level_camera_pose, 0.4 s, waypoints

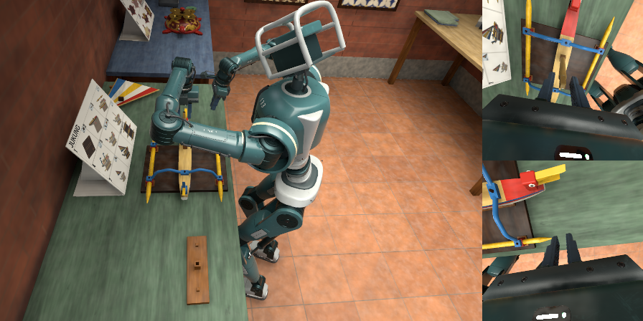R -44 909 1261, -26 96 -5, -19 0 98, 15. L -148 808 1048, 0 100 0, 99 0 10, 30. Base. Camera 1062, 7 70 71, 100 -9 0
R489727565474596495481500598015 L463702512500600500599500510030 B500500500

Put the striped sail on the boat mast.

R487726567472596491493507600015 L463698512500600500599500510030
